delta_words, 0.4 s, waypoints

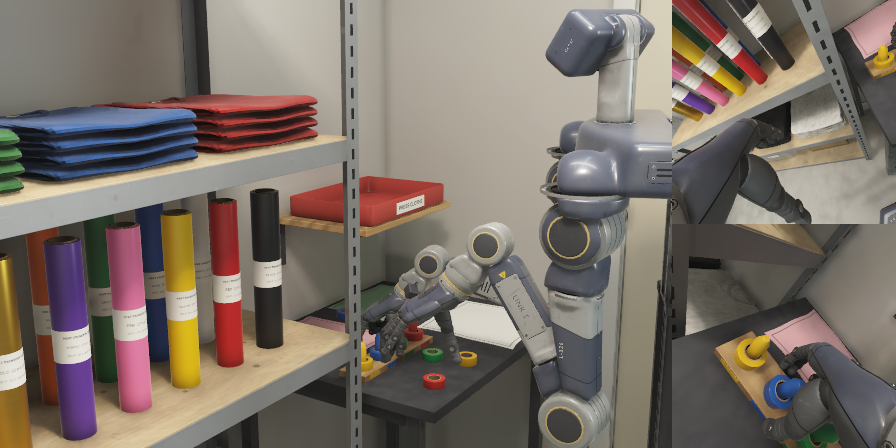R 87 695 1766, 0 100 0, -97 0 26, 70, tips 15 4 124, 24 89 126, 6 89 125, -10 41 64, -21 39 59. L 140 544 1357, 0 100 0, 97 0 -26, 96, tips 15 12 123, 21 -106 124, 4 -106 125, -13 -107 122, -28 -104 102. Base. Camera 1490, 0 22 97, 100 2 0

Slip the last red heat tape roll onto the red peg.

R right 3 up 50 near 3 tipaway 0 open 2t500499500i500500500m500501500r500499501l500500500 L right 0
